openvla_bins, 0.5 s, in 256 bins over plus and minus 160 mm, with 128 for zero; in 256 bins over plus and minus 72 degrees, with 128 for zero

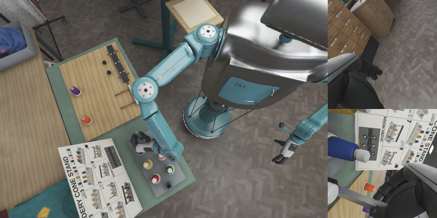R -127 131 778, -42 -53 74, -87 47 -16, 10, tips 15 34 124, 22 58 126, 4 59 125. L 646 242 893, 3 31 95, 28 -92 29, 96, tips 15 12 123, 21 -106 124, 4 -106 125. Base. Camera 928, -3 -31 -95

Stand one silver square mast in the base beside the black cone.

128 131 136 128 128 128 0 128 128 128 127 128 127 128 128 128 128 128 128 128 128 128 255 128 128 128 128 128 128 128 128 128 128 128 128
